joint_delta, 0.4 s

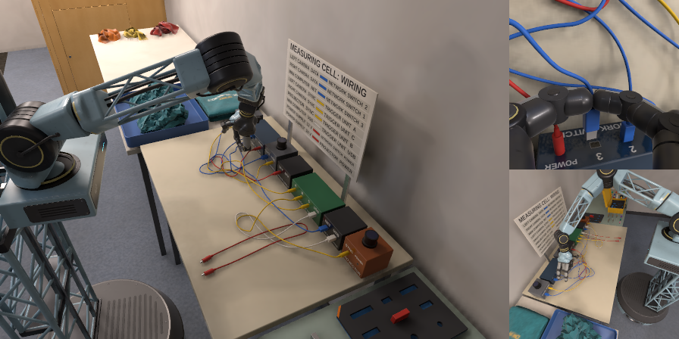R joints 8 69 53 95 -51 43 -40, 648 393 55, -13 25 -96, -18 94 27, 0, tips 0 -13 158, 30 97 175, 0 7 161, -30 97 175. Torso joints 606. Base. Camera 413 -843 909, 19 76 -62, 97 -23 1

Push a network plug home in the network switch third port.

R499516506481504509479500t500504498i500500500m500494497r500500500 B500500500
